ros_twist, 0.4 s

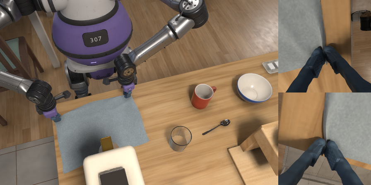R 460 -244 924, 0 0 -100, 100 9 0, 2. L 427 77 924, 0 -1 -100, -100 -10 0, 2. Camera 982 -27 1855, -50 15 -85, 28 96 0

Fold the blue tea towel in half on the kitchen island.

right_twist: {linear: {x: 0.026, y: 0.003, z: 0.028}, angular: {x: 0.00, y: 0.00, z: 0.00}}
right_gripper: {position: 0.005}
left_twist: {linear: {x: 0.026, y: 0.004, z: 0.028}, angular: {x: 0.01, y: 0.00, z: 0.00}}
left_gripper: {position: 0.000}
